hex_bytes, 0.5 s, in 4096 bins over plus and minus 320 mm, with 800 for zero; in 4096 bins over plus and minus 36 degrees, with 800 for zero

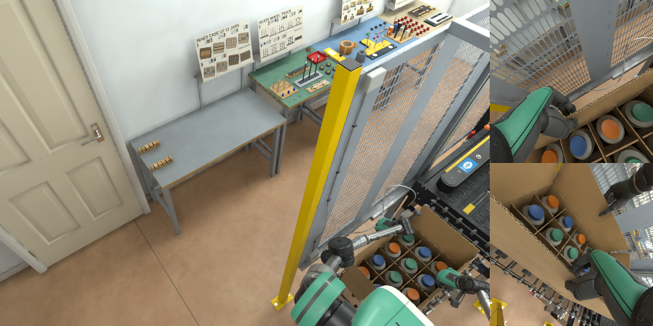R 874 1489 524, 33 95 -1, -56 20 80, 0, tips 15 41 123, 22 54 124, 6 54 124, -10 43 56, -22 42 51. L 693 1489 779, 27 96 -9, 55 -23 -81, 0, tips 15 -39 123, 22 -52 123, 5 -53 123, -10 -46 59, -22 -42 51. Base. Camera 1765, 1 78 63, 100 -1 0

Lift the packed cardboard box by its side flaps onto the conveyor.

7E37D975D7EB7FA801F9A7FA71B87980C86182780B88484E8008008008008008008148287537F080981DFA57D890589680F7A98217FC7988337FF7FA808800800800800800800
